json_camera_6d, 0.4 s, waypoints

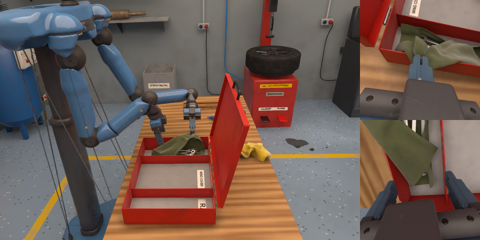R -93 80 1378, 20 79 58, -1 59 -80, 89. L 67 55 1483, 0 91 -42, -100 2 4, 2. Base. Camera 834, -4 -89 -45
{"right": {"position": [-0.093, 0.080, 1.378], "rotation": [0.980, -0.152, -0.130, -0.015, 0.594, -0.804], "gripper": 0.089}, "left": {"position": [0.067, 0.055, 1.483], "rotation": [-0.049, -0.421, -0.906, -0.999, 0.021, 0.045], "gripper": 0.002}, "base": [0.000, 0.000, 0.000]}

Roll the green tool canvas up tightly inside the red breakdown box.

{"right": {"position": [-0.051, 0.089, 1.378], "rotation": [0.991, -0.090, -0.101, 0.003, 0.761, -0.648], "gripper": 0.084}, "left": {"position": [0.068, 0.055, 1.482], "rotation": [-0.049, -0.415, -0.909, -0.999, 0.021, 0.044], "gripper": 0.000}, "base": [0.000, 0.000, 0.000]}
